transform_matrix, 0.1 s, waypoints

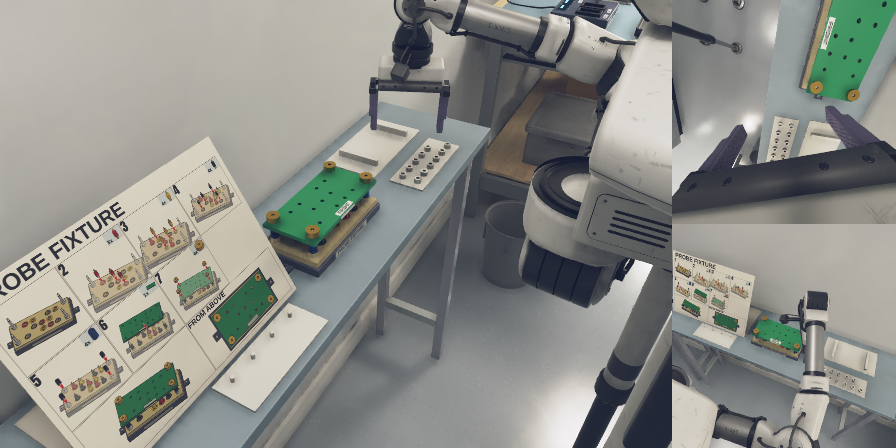R 590 -270 197, 0 0 -100, 91 42 0, 110. Base. Camera 209 619 710, 41 -68 -61, -86 -51 -1
matrix: -0.418 0.908 0.003 0.590 0.908 0.418 0.005 -0.270 0.003 0.005 -1.000 0.197; gripper: 0.110
base: 0.000 0.000 0.000

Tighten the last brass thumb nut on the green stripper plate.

matrix: -0.425 0.905 -0.004 0.588 0.905 0.425 0.000 -0.273 0.002 -0.004 -1.000 0.197
